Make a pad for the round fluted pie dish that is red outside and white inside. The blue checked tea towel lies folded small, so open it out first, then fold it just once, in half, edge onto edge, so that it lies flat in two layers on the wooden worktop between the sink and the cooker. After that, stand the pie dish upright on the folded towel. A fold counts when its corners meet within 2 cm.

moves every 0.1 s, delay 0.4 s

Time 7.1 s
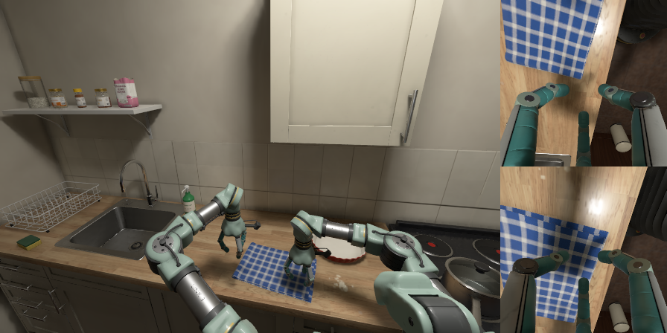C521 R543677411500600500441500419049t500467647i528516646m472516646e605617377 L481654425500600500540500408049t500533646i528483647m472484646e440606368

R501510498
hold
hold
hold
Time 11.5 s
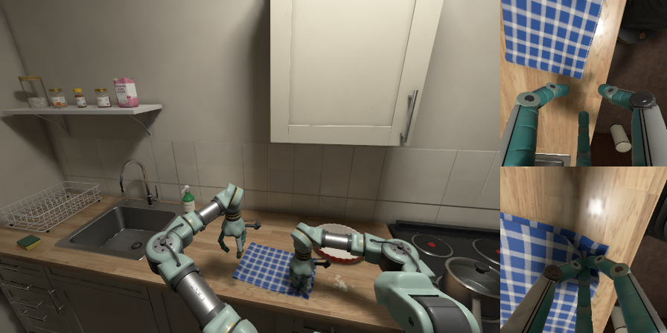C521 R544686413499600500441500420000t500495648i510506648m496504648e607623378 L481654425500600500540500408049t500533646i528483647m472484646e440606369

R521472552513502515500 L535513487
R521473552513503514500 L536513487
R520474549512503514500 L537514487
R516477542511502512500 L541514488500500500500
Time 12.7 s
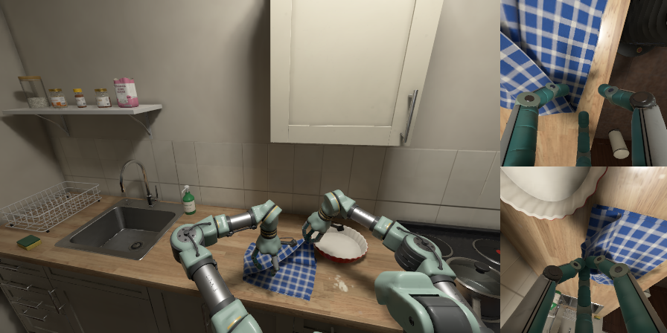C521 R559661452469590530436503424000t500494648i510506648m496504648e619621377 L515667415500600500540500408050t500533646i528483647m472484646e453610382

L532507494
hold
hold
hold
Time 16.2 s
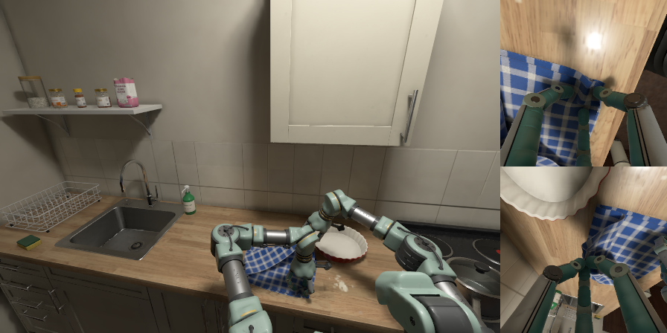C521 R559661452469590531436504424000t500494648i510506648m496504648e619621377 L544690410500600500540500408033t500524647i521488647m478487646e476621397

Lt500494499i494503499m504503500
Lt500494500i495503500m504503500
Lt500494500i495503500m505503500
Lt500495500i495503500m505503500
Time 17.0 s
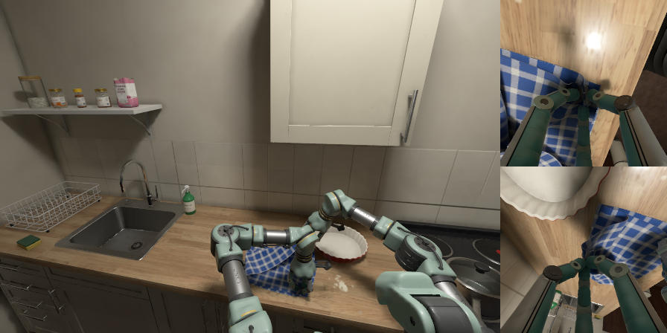C521 R559661452469590531436504424000t500494648i510506648m496504648e619621377 L544689410500600500540500408014t500514647i513492648m485491647e476621397

Lt500499499i494504499m506504499
Lt500495498i494504497m505504498
Lt500490495i488507493m511507494
Lt500484492i482510488m517510489
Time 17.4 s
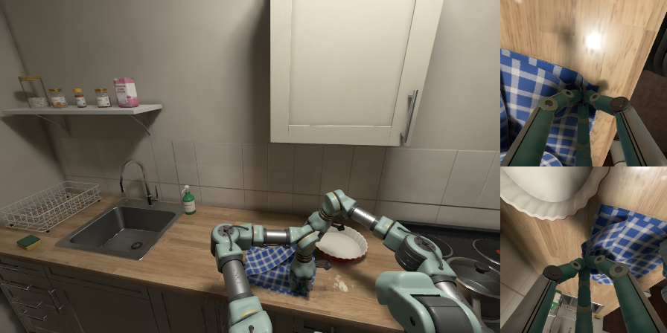C521 R559661452469590531436504424000t500494648i510506648m496504648e619621377 L544689410500600500540500408008t500510648i509494648m488492648e476621397

Lt500483491i480511486m519511487
Lm518510489
hold
Lm516508491
Li481512487
L500498499
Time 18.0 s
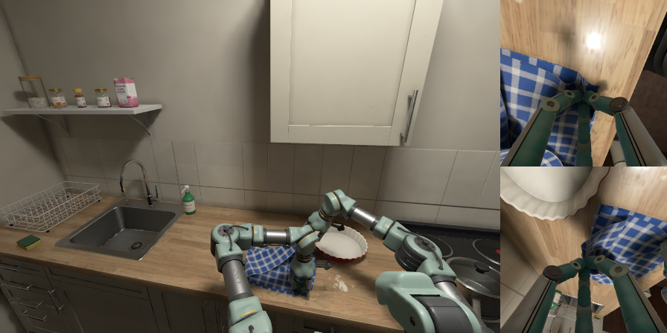C521 R559661452469590531436504424000t500494648i510506648m496504648e619621377 L544689410500600500540500408003t500509647i508495648m491496646e476621397

L498486500
L495472501
L490459503
L486457503
L488468502
L494483500
hold
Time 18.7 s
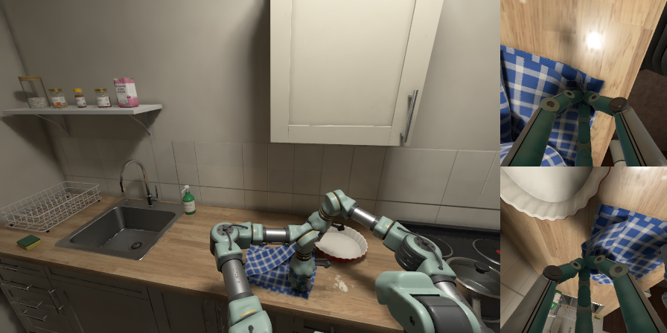C521 R559662452469590531436504424000t500494648i510506648m496504648e619621377 L544686411500600500540500408002t500509647i508495648m491496646e475619397

hold
hold
hold
hold
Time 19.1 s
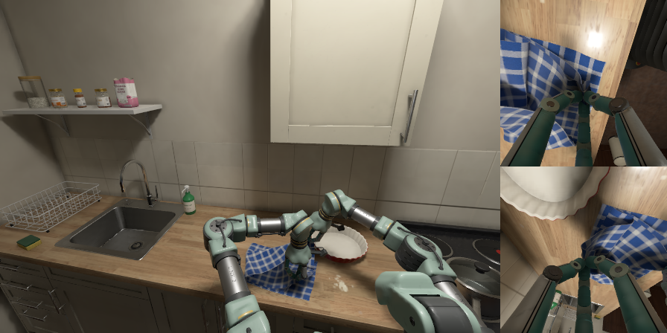C521 R559661452469590531436504424000t500494648i510506648m496504648e619621377 L540675412500600500540500408002t500509647i508495648m491496646e472612394

L489499516
L477500533
L468506547
L467513548
L468521546
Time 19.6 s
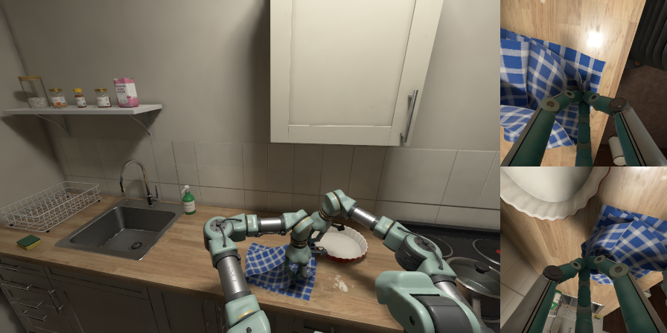C521 R559661452469590531436504424000t500494648i510506648m496504648e619621377 L540675412500600500540500408002t500509647i508495648m491496646e472612394

L471525542
L480519528
L490510514
hold
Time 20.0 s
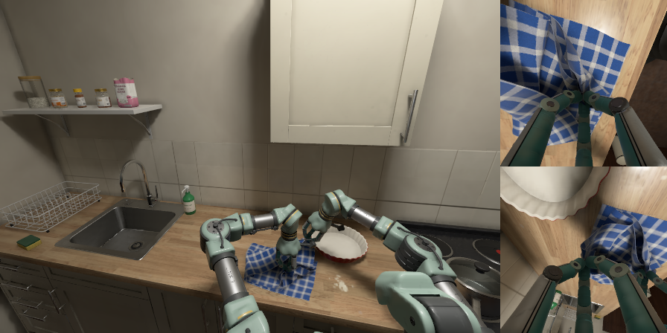C521 R559661452469590531436504424000t500494648i510506648m496504648e619621377 L531677425500600499540499408002t500509647i508494648m491496646e469614393

hold
hold
hold
hold
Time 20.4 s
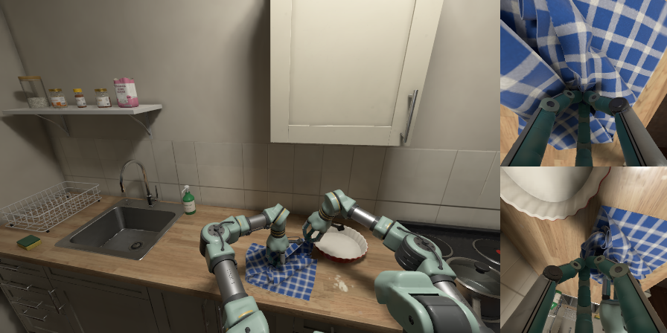C521 R559661452469590531436504424000t500494648i510506648m496504648e619621377 L524684437500600499540499408002t500509647i508495648m491496646e468618394

hold
L501498498
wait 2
Lt500488493i484510489m513506492
Lt500502497i499502495m500499497
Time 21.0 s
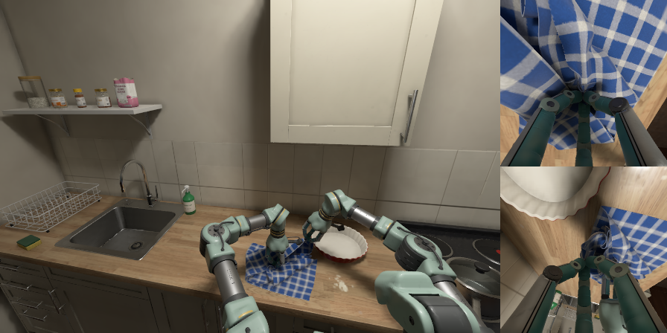C521 R559661452469590531436504424000t500494648i510506648m496504648e619621377 L524684437500600500540500408002t500509647i508495648m491496646e468618394

Lt500518499i515492498m485491500
Lt500520499i520489499m481487501
Lt500522501i521488501m481488502
Lt500512501i512493501m489493502
Lt500505501m496498501
Lt500501500i501500500
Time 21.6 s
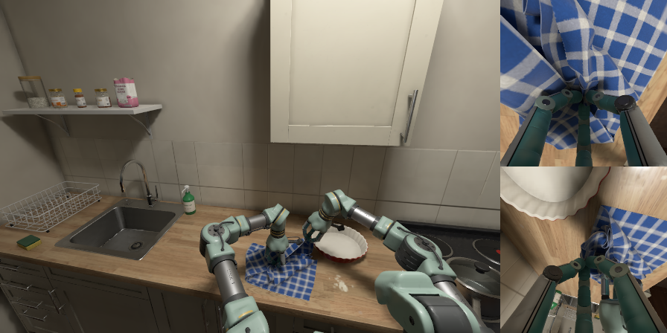C521 R559661452469590531436504424000t500494648i510506648m496504648e619621377 L524684437500600500540500408026t500522646i517490646m482490645e468618394

L501492498
L501479497
L504470494
L510470488
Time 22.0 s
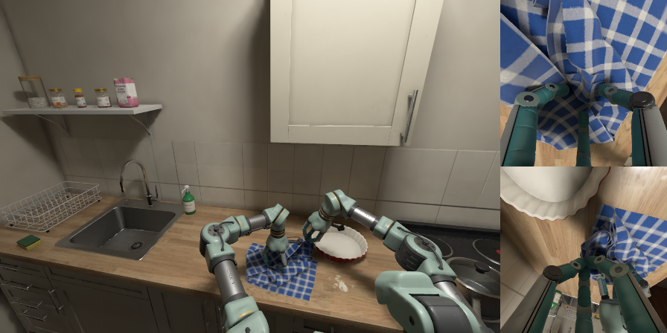C521 R559661452469590531436504424000t500494648i510506648m496504648e619621377 L524684437500600500540500408050t500533647i529483646m471483647e468618394

L519479477
L528489467
L535497459
L539501454
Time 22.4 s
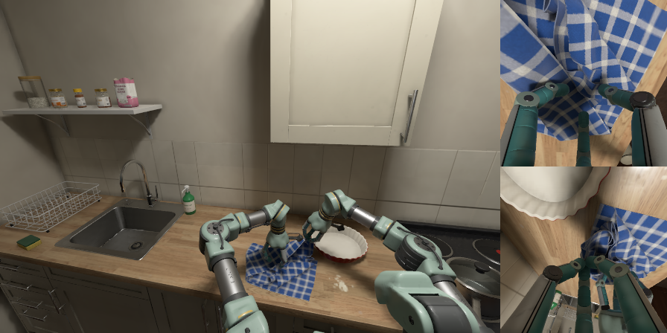C521 R559661452469590531436504424000t500494648i510506648m496504648e619621377 L524678437500600500540500408050t500533647i529484646m471484647e468615393

L541504451
L542505450
L534505459
L521502474
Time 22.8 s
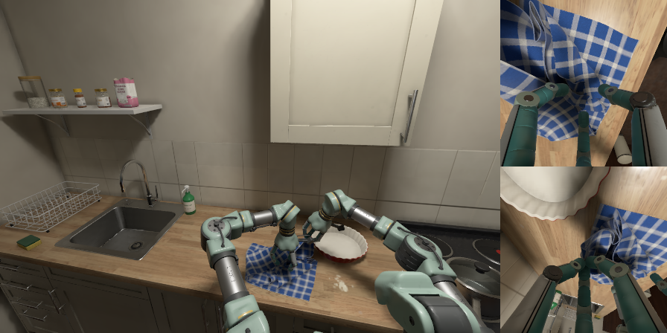C521 R559661452469590531436504424000t500494648i510506648m496504648e619621377 L533674426500600500540500408050t500533647i529484646m471484647e470612393

L509500489
hold
hold
hold
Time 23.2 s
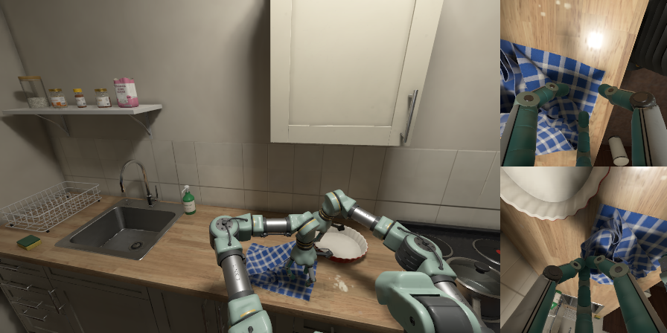C521 R559661452469590531436504424000t500494648i510506648m496504648e619621377 L545676410500600500540500408050t500533647i529484646m471484647e476612395

L499513499500499500500
L498526498
L497533498500498500500
L498528498
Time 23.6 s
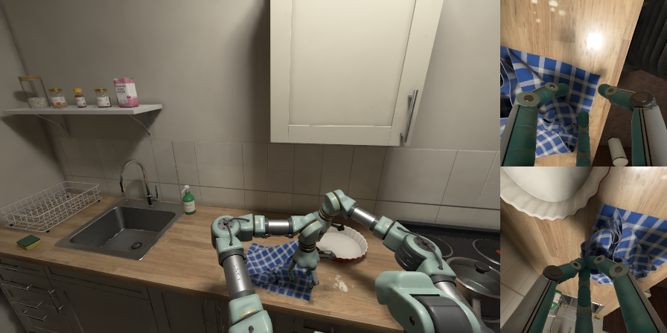C521 R559661452469590531436504424000t500494648i510506648m496504648e619621377 L546676409500600500540500408050t500533647i529484646m471484647e477613396

L499521498
L500516498
L501509498
hold
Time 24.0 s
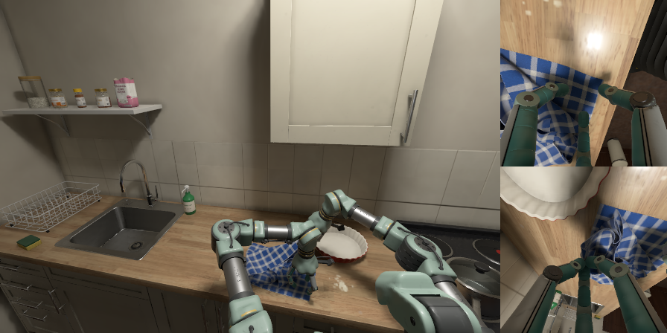C521 R559661452469590531436504424000t500494648i510506648m496504648e619621377 L546685409500600500542500409050t500533647i529484646m471484647e477617397

L501500499
hold
hold
Lt500495500i496502500m504503500
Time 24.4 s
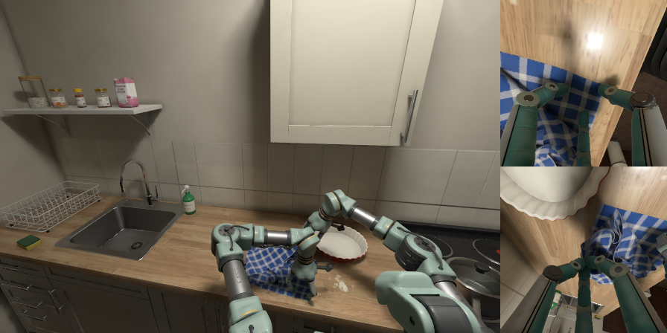C521 R559661452469590531436504424000t500494648i510506648m496504648e619621377 L545690408500600500542500409050t500533647i529484646m472484647e476621397

hold
Lt500495500m504502500
Lt500495500i496502500m504502500
Lt500495500i496502500m504502500
Lt500495500i496502500m504502500
Lt500495500i496502500m504502500
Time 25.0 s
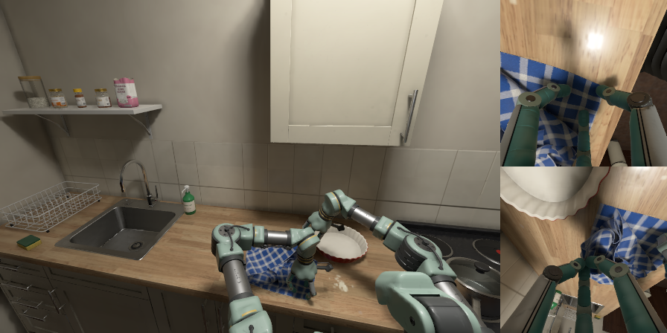C521 R559661452469590531436504424000t500494648i510506648m496504648e619621377 L545690408500600500542500409043t500529646i526485646m474486647e476621397

Lt500495500i496502500m504502500
Lt500495500i496502500m504502500
Lt500495500i496502500m504502500
Lt500495500i496502500m504502500
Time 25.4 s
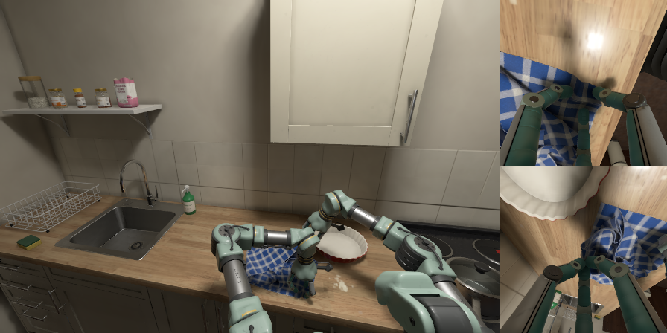C521 R559661452469590531436504424000t500494648i510506648m496504648e619621377 L545690408500600500542500409034t500523646i523487646m478487646e476621397

Lt500495500i496502500m504502500
Lt500495500i496502500m504503500
Lt500495500i496503500m504503500
Lt500495500i496503500m504503500
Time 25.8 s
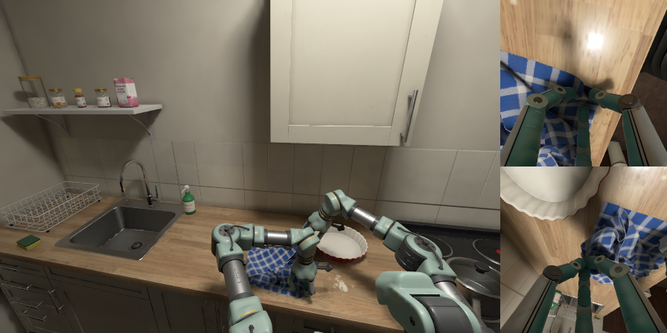C521 R559661452469590531436504424000t500494648i510506648m496504648e619621377 L545690408500600500542500409024t500517647i518489646m482489646e476621397

Lt500495500i496503500m504503500
Lt500495500i495503500m505503500
Lt500494500m505503500
Lt500493499i499501499m505503499
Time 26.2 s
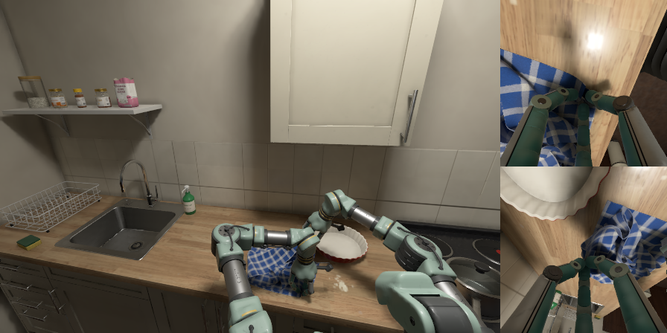C521 R559661452469590531436504424000t500494648i510506648m496504648e619621377 L545690408500600500542500409014t500511647i515491647m486492647e476621397

Lt500499499m507504499
Lt500494497i493505497m507504497
Lt500489494i486509493m513507492
Lt500484491i481512489m517510488
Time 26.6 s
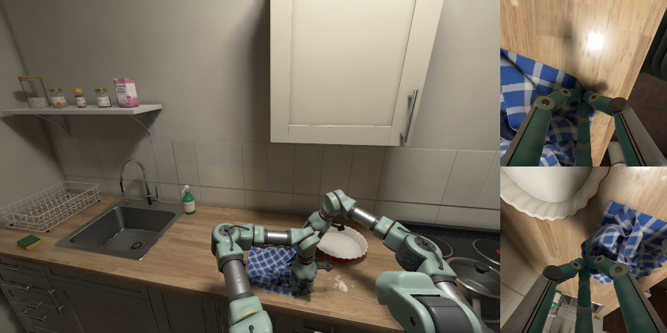C521 R559661452469590531436504424000t500494648i510506648m496504648e619621377 L545690408501600500542500409008t500508648i513492648m489494648e476621397

Lt500484491i480512488m518511487
hold
Lm518512488
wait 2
L499492499
L497479500
L493465502i482510489
L488456503
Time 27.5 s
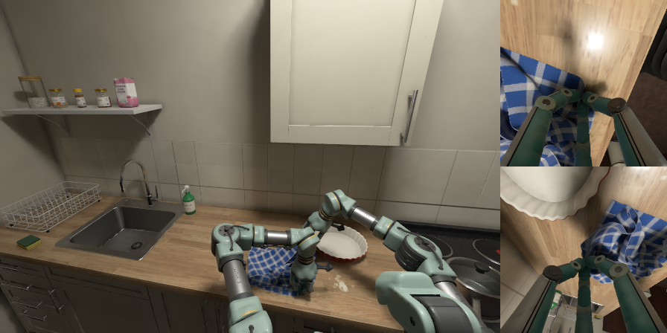C521 R559661452469590531436504424000t500494648i510506648m496504648e619621377 L545690408501600500542500409004t500506647i511494647m491493647e476621397

L487461503
L491475501
hold
hold
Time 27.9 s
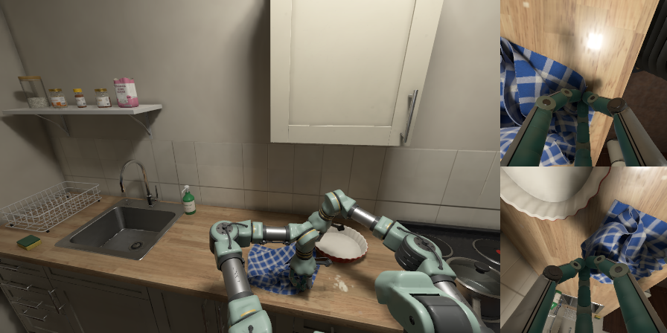C521 R559661452469590531436504424000t500494648i510506648m496504648e619621377 L544683409501600500542500409004t500506647i511494647m491493647e475618396

hold
hold
hold
hold
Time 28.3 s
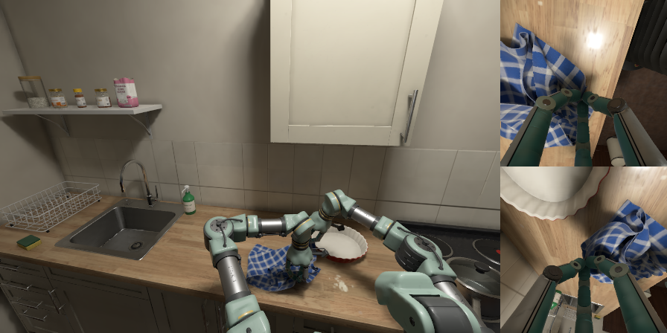C521 R559661452469590531436504424000t500494648i510506648m496504648e619621377 L541675410501600500542500409004t500506647i511494647m491493647e472612394

hold
R504485487501499500500 L484483498503492496500
R507471475501499499500 L468467497505484492500
R509458465502498498500 L454452496508477488500
R508455462502498498500 L451449494508476487500
R509456462501497498500 L451449495508475487500
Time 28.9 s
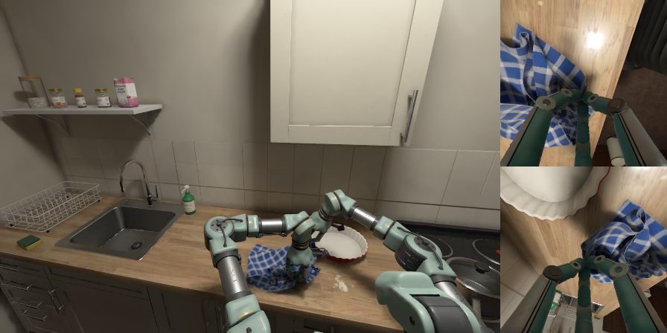C521 R559661451469590531436504423000t500494648i510506648m496504648e619621377 L540675410501600500543500410004t500506647i511494647m491493647e471612393

R511457464501498498500 L453451496507476487500
R511458465501497498500 L454451497507476487500
R511458465501498498500 L454451496507476487500
R510457464501497498500 L453450495507476488500
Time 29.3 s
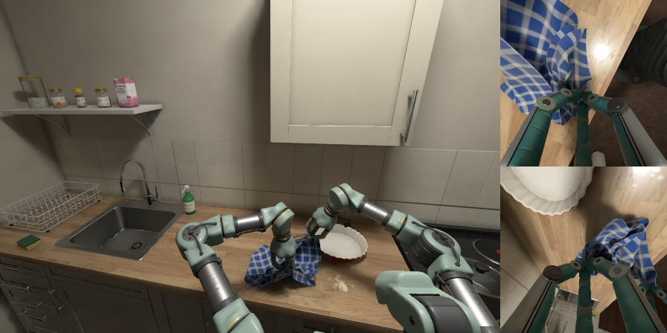C521 R561649441470590532437507422000t500495648i508506647m496504648e627614375 L526660410513599510563499423004t500506647i511494647m491493647e455610384

R509456463501498498500 L453451495507476488500
R509456463501497498500 L453451495508476488500
R510457464501498498500 L453451496508475487500
R510457464501497498500 L453451496508475487500
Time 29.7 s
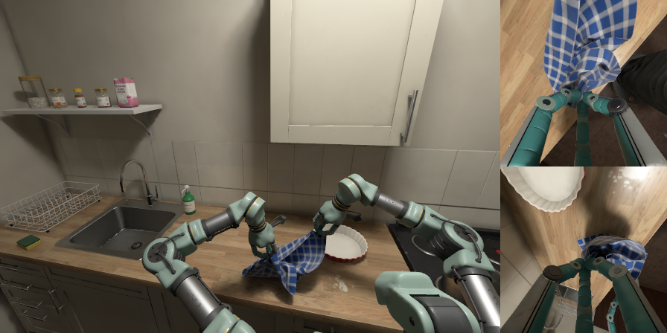C521 R564634429471590533440509421000t500495648i508506647m497504647e634605371 L510644410524594523582492444004t500506647i511494647m491493647e438611369

R510457464501498497500 L454450496508476487500
R510457464501497497500 L454451495508476488500
R510457464502498497500e503474481 L454450495508476488500
R510457464502498498500e503475481 L454451495507475488500
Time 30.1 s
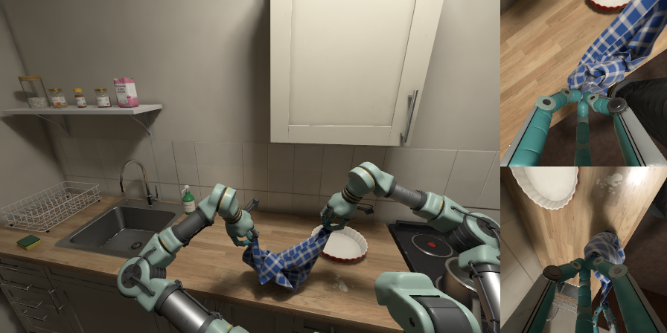C521 R566620417473590533442512419000t500495648i508506647m497504647e638594365 L494627410530587539593482468004t500506647i511494647m491493647e428614356

R509457464502498498500 L455451496507476487500
R510457464501498498500 L455451496508476487500
R510457464501497498500 L455451496508476487500
R510457464501497498500 L454450495508475488500
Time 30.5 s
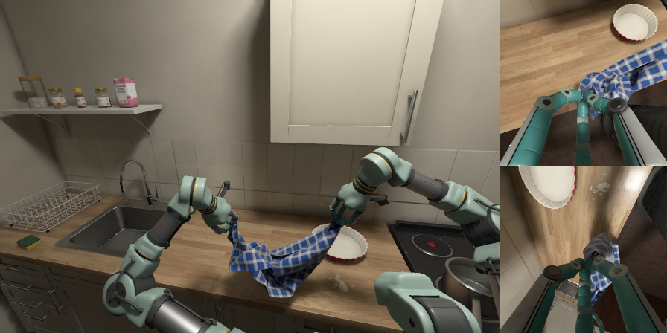C521 R569605405475590534445516418000t500495648i508506647m497504647e641584357 L477610410530578555595469493004t500507647i511494647m491493647e424615348

R510457464501497498500 L455450496508475488500
R510457464501498498500 L455450496508475488500
R509460466501498498500 L458454496507477488500
R506471475 L470467497505483492500
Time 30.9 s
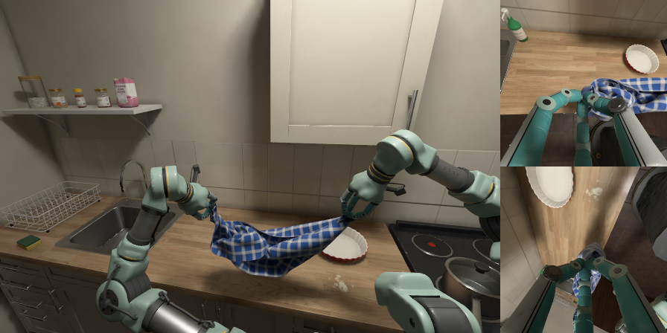C521 R572591393476590535448518417000t500495648i508506647m497505647e642575349 L461594410524569568587453516004t500507647i511494647m491493647e423614344

R504485487501499499500 L485482498503491496500
hold
hold
L501499499
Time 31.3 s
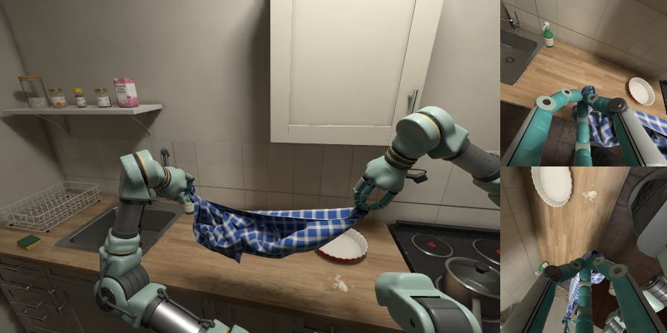C521 R574577382477591536450521416000t500495648i508506647m497505647e641565339 L445578410513560579572439534004t500507647i511494647m491493647e424608343

R501499498
Rt500507495i492496495m508493494
R500498496 L501498496
R500498496t500509494i490495494m510492492 L501497496
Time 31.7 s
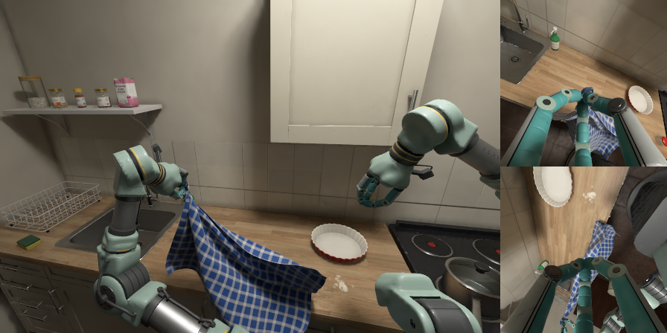C521 R575575380477591536451521415000t500495648i507504647m496505648e641563336 L443575410511559580569437537004t500507647i511494647m491493647e424606343

Rt500511494i488494493m512491491
Rt500505498i496498498m505495497
Rm505496497
Rt500505497
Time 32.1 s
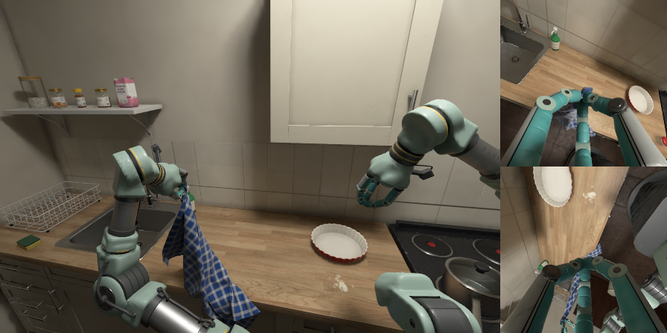C521 R575575380477591536451521415000t500494647i508504647m496505647e641563336 L443575410510559580569437537004t500507647i511494647m491493647e424606343

Rt500505497
hold
hold
hold
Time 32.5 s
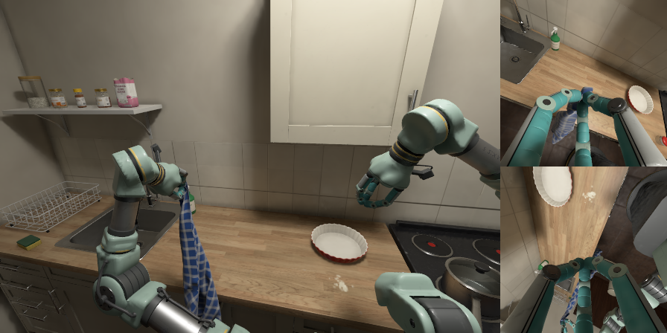C521 R574575380477591536451521415000t500493648i508504647m495505648e640563336 L443575409510559580569437537004t500507647i511494647m491493647e424606343

hold
Rm505496496
Rt500504497
Ri496498497m504497497
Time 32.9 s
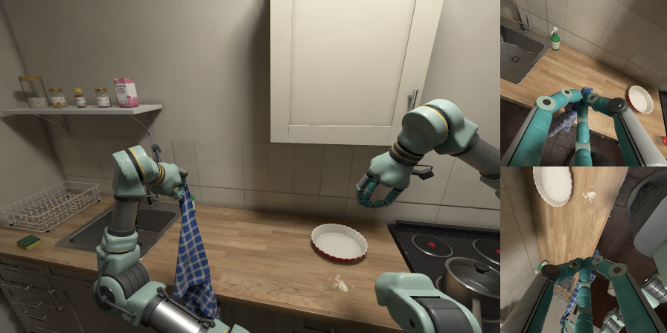C521 R574575379477591536451521415000t500493647i508504647m495505647e640563336 L443575409510559580569437537004t500507647i511494647m491493647e424606343

hold
hold
Ri496498498
hold
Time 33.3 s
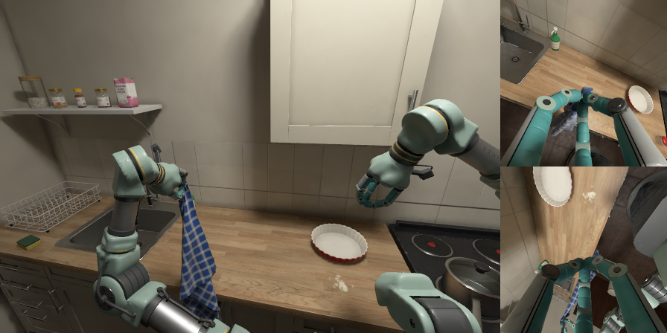C521 R574575379477591536451521415000t500493647i508504647m495505647e640563336 L443575409510559580569437537004t500507647i511494647m491493647e424606343

hold
hold
hold
hold
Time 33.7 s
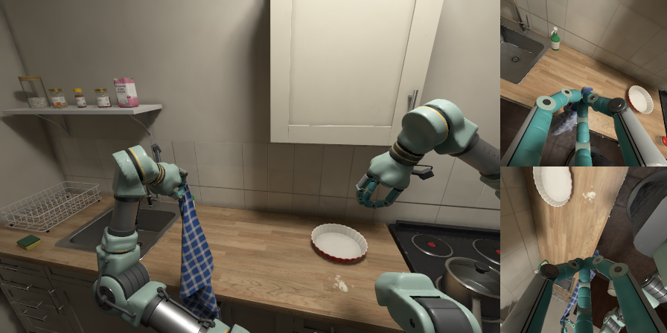C521 R574575379477591536451521415000t500493647i508504646m495505647e640563336 L443575409510559580569437537004t500507647i511494647m491493647e424606343

hold
Rt500504498
hold
hold
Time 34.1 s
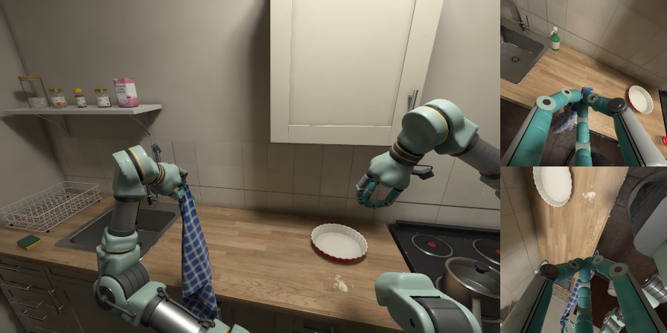C521 R574575379477591536451521415000t500493647i508504646m495505647e640563336 L443575409510559580569437537004t500507647i511494647m491493647e424606343

hold
hold
hold
Rm504498497
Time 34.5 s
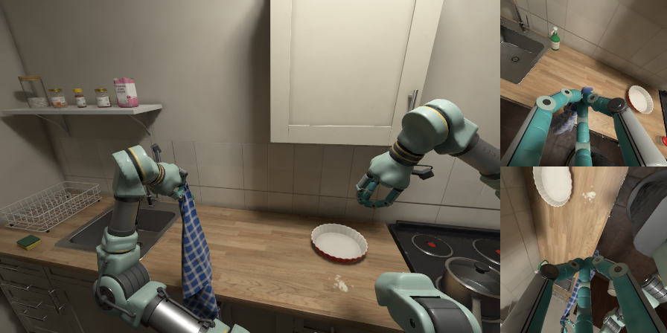C521 R574575379477591536451521415000t500493647i508504646m495505647e640563336 L443575409510559580569437537004t500507647i511494647m491493647e424606343

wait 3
R501495498m504497498e498497502 L501494498e500496499
R501489498e498490502 L501488498e500490499
R501480498e498482502 L501479498e500481499
R501473498e498475501 L501473498e500475500
R501468498e496471499 L501467498e501470501
R501467499e496471499 L501466498e502469501
R501470499e497472500 L502468498e501471501
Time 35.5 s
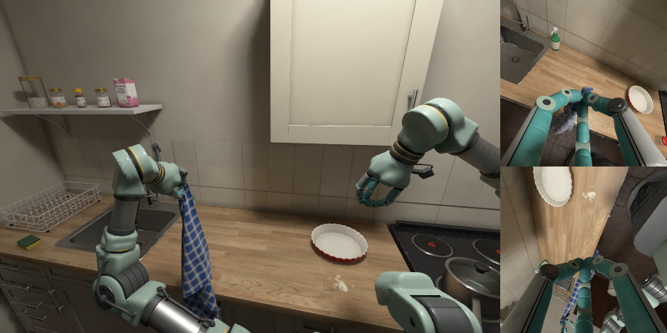C521 R574574380477591536451521415000t500493647i508504646m495505646e640562336 L442574409510559580569437537004t500507647i511494647m491493647e424605342

R501472499e498474502 L502471498e500473501
R501473498e499474502 L501472498e500474501
R502473498e499474502 L501472498e500474501
R502473498e499474501 L501471498e500474501
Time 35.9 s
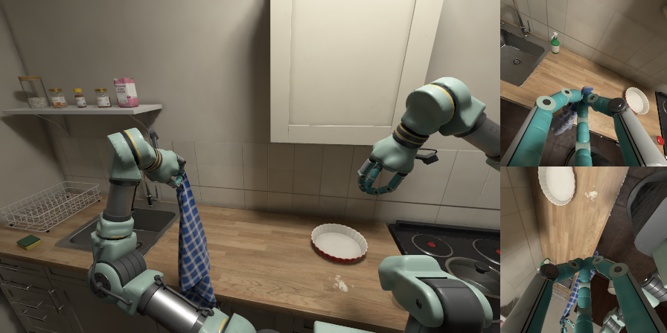C521 R574564379477591536451521415000t500493647i508504646m495505647e639552335 L442564409510559580569437537004t500507647i511494647m491493647e425595342

R501472498e499474501 L501471498e500474501
R501473498e499474502 L501472498e500475501
R501473498e499474502 L501472498e500475501
R501474499e499474502 L501473498e499475501
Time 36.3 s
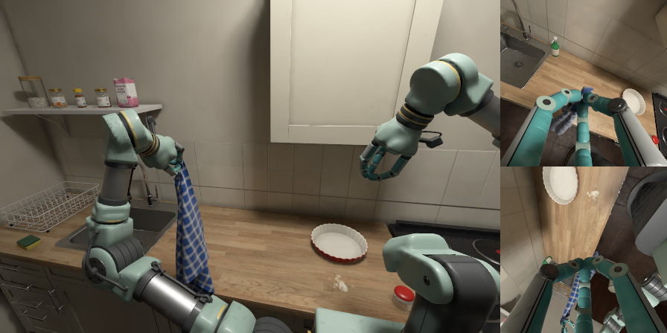C521 R574555380477591536451521415000t500493647i508504646m495505647e639543335 L442554409510559580569437537004t500507647i511494647m491493647e425585342

R501473499e499474502 L501473498e500475501
R501474498e499474502 L501473498e499475500
R502477498e501477504 L501477498e498479500
R502484498e502482505 L501483498e498484500
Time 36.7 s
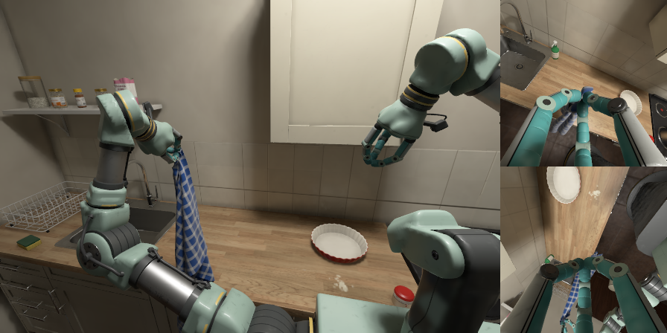C521 R574545379477591536451521415000t500493647i508504646m495505647e639534335 L442545409510559580569437537004t500507647i511494647m491493647e425576342

R502491498
L502496498
hold
Ri495498498
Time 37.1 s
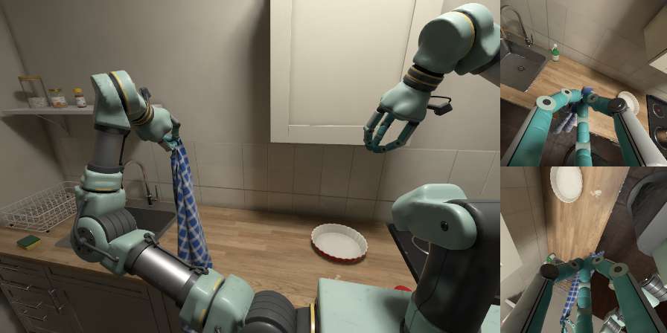C521 R574537380477591536451521415000t500493647i508504646m495505647e640525336 L442537409510559580569437537004t500507647i511494647m491493647e425568342

hold
hold
hold
hold
